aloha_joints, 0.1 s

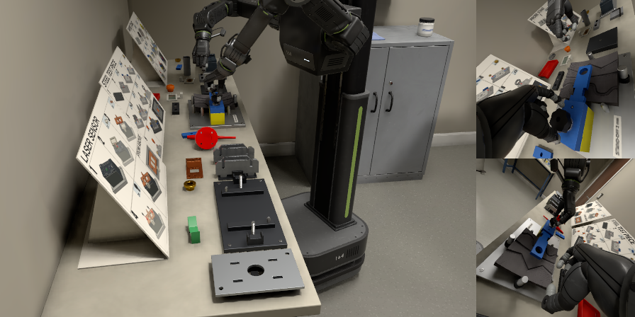R joints 115 85 -118 129 100 -51 -18, 399 -246 136, 0 -1 -100, 53 85 -1, 20, tips 13 17 90, 14 62 92, 5 37 62, -8 34 56, -18 33 50. L joints 131 9 -146 114 62 -3 68, 456 -21 108, -1 -1 -100, -49 87 0, 19, tips -4 -18 105, 29 -62 106, 5 -38 59, -8 -33 54, -18 -33 48. Torso joints 681. Base. Camera 1083 1339 644, -41 -78 -47, -89 47 0
[2.280, 0.152, -2.544, 1.982, 1.086, -0.054, 1.184, 0.23, -0.004, -0.018, 0.105, 0.029, -0.062, 0.106, 0.005, -0.038, 0.059, -0.008, -0.033, 0.054, -0.018, -0.033, 0.048, 2.014, 1.475, -2.060, 2.253, 1.751, -0.888, -0.309, 0.25, 0.013, 0.017, 0.090, 0.014, 0.062, 0.092, 0.005, 0.037, 0.062, -0.008, 0.034, 0.056, -0.018, 0.033, 0.050, 0.681, 0.000, 0.000, 0.000]

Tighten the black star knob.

[2.280, 0.152, -2.544, 1.982, 1.086, -0.054, 1.184, 0.35, 0.015, -0.011, 0.105, 0.011, -0.068, 0.106, 0.005, -0.038, 0.059, -0.008, -0.033, 0.053, -0.018, -0.033, 0.048, 2.014, 1.475, -2.060, 2.253, 1.751, -0.889, -0.309, 0.25, 0.013, 0.017, 0.090, 0.014, 0.062, 0.092, 0.005, 0.037, 0.062, -0.008, 0.034, 0.056, -0.017, 0.033, 0.050, 0.681, 0.000, 0.000, 0.000]
